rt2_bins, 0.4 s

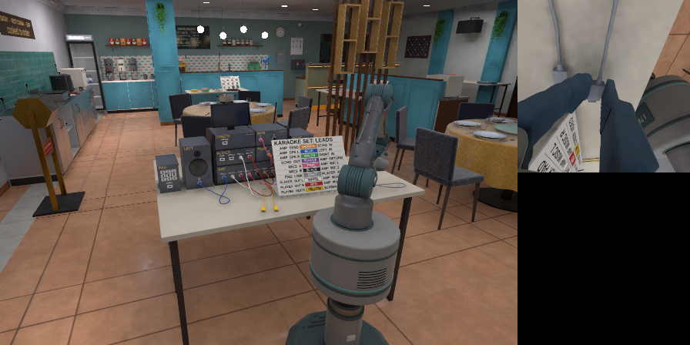R 409 -291 843, -20 28 -94, -97 11 24, 18. Base. Camera -1010 593 1511, 92 -18 -36, -19 -98 -1

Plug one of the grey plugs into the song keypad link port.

0 130 115 170 122 125 121 255 128 128 128
